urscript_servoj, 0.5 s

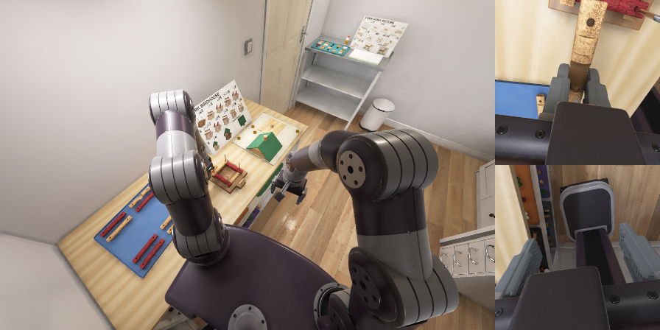R joints -38 24 16 109 0 31 38, 349 34 251, 0 0 -100, 0 -100 0, 94. L joints 40 25 41 96 -2 18 -45, 323 416 155, 0 1 -100, -13 -99 -1, 21. Torso joints 874. Base. Head 26 55. Camera 7 34 889, 52 25 -82, 44 -90 0
servoj([-0.6556, 0.4237, 0.2873, 1.8952, -0.0019, 0.5367, 0.6573]) # right
rq_move(0) # right
servoj([0.7026, 0.4335, 0.7137, 1.6710, -0.0386, 0.3182, -0.7927]) # left
rq_move(198) # left
set_torso([0.874])
set_base([0.000, 0.000, 0.0000])
set_head([0.4584, 0.9544])

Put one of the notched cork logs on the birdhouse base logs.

servoj([-0.6569, 0.4229, 0.2874, 1.8960, -0.0012, 0.5362, 0.6579]) # right
servoj([0.4111, 0.5100, 0.6546, 1.5653, -0.0117, 0.4080, -0.5583]) # left
rq_move(208) # left
set_base([0.000, 0.000, 0.0002])
